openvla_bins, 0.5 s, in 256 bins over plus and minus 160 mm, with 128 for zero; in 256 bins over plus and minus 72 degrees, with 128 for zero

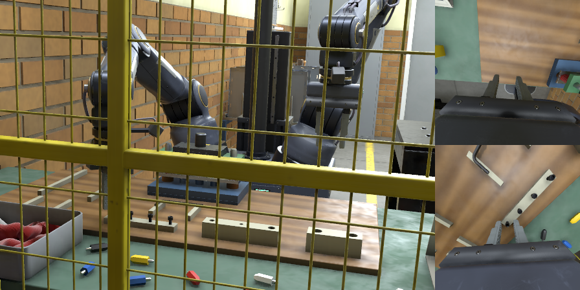R -203 116 1048, -4 98 20, 50 19 -84, 26. L 237 -8 1148, -4 98 20, -97 -9 25, 37. Base. Camera 376, 4 -98 -20

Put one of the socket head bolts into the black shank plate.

128 128 128 128 128 128 0 128 128 128 128 128 128 85 128 128 128
